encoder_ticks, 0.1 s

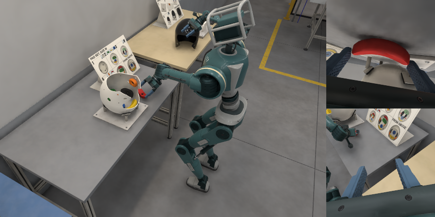R joints 84 94 -77 96 -42 63 -73, 452 -410 313, 50 67 -55, 85 -48 20, 57. L joints 81 -8 -126 62 59 -95 -40, 541 88 38, 43 70 -57, -85 52 0, 110. Torso joints 349. Base. Camera -186 1269 1151, 31 -67 -68, -89 -46 4
3009,3115,1171,3138,1566,2766,1217,57,2973,1956,612,2756,2723,964,1592,110,349,0,0,2048

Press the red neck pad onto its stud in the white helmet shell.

3009,3115,1172,3138,1566,2766,1217,57,2973,1958,610,2762,2720,966,1593,70,349,0,0,2048
